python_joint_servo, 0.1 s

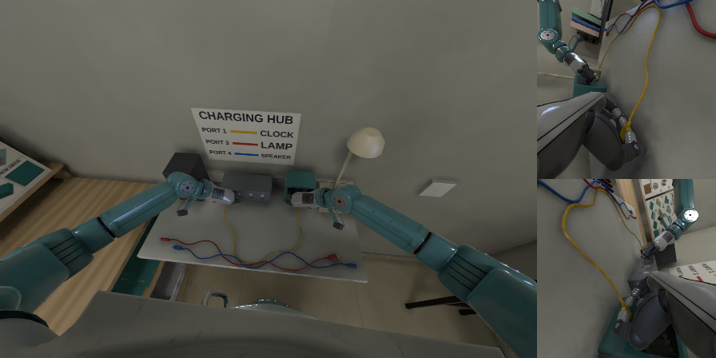R joints 42 29 -65 82 65 -34 -66, 502 -63 29, 49 6 -87, -3 100 5, 2, tips 19 35 106, 18 58 108, 7 45 62. L joints 29 42 -46 90 66 -44 -78, 487 215 27, 49 10 -86, 0 99 11, 4, tips 20 -33 106, 19 -59 107, 6 -44 63. Torso joints 400. Base. Camera 114 9 631, 63 7 -77, 11 -99 0
right.servo_j([0.727, 0.498, -1.130, 1.425, 1.135, -0.585, -1.145])
right.gripper.move(0.002)
right.move_thumb(0.019, 0.035, 0.106)
right.move_index(0.018, 0.058, 0.108)
right.move_middle(0.007, 0.045, 0.062)
left.servo_j([0.512, 0.734, -0.809, 1.563, 1.153, -0.777, -1.355])
left.gripper.move(0.004)
left.move_thumb(0.020, -0.033, 0.106)
left.move_index(0.019, -0.059, 0.107)
left.move_middle(0.006, -0.044, 0.063)
torso.move(0.400)
base.move(0.000, 0.000, 0.000)

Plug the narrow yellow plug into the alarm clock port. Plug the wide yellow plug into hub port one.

right.servo_j([0.745, 0.491, -1.143, 1.410, 1.114, -0.590, -1.120])
right.gripper.move(0.000)
right.move_thumb(0.019, 0.048, 0.098)
right.move_index(0.022, 0.044, 0.098)
right.move_middle(0.007, 0.045, 0.063)
left.servo_j([0.535, 0.740, -0.827, 1.546, 1.186, -0.752, -1.365])
left.gripper.move(0.000)
left.move_thumb(0.021, -0.047, 0.099)
left.move_index(0.021, -0.046, 0.100)
left.move_middle(0.006, -0.045, 0.063)
base.move(0.000, 0.000, 0.001)
